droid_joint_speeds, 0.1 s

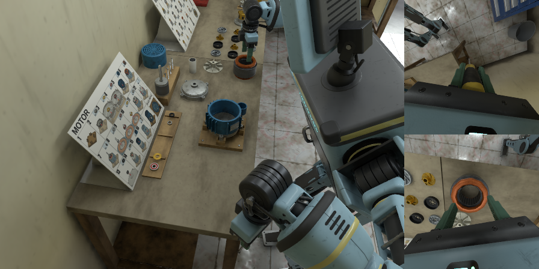R joints 122 121 -89 123 91 -99 -3, 219 -571 116, 0 0 -100, -8 100 0, 70. L joints 156 69 -106 117 113 -103 -2, 393 351 257, 0 0 -100, 77 64 0, 29. Torso joints 422. Base. Camera 531 641 927, -6 -67 -74, -100 9 1

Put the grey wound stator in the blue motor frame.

[0.00, 0.00, 0.00, 0.00, 0.00, 0.00, -0.05, 0.73, 0.00, 0.00, 0.00, 0.00, 0.00, 0.00, 0.00, 1.00, 0.000, 0.000, 0.000, 0.00]
